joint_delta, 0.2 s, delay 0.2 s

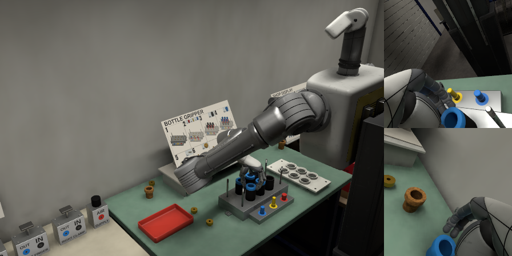R joints 44 46 -52 49 98 -39 -45, 726 -445 49, 0 0 -100, 83 56 0, 54, tips 13 16 134, 26 86 135, 7 86 135, -11 43 71. L joints 37 39 -64 121 82 -77 -63, 363 59 119, 0 0 -100, 77 64 0, 36, tips 14 -22 135, 26 -75 136, 7 -75 136, -11 -45 64. Torso joints 914. Base. Camera -484 1126 1016, 69 -59 -42, -66 -75 -1

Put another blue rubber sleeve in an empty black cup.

R500500500500500500500489t501506500i500493500m500494500r500500500 L504498498496504496491502t500501500i500499500m500499500r500500500 B500500500
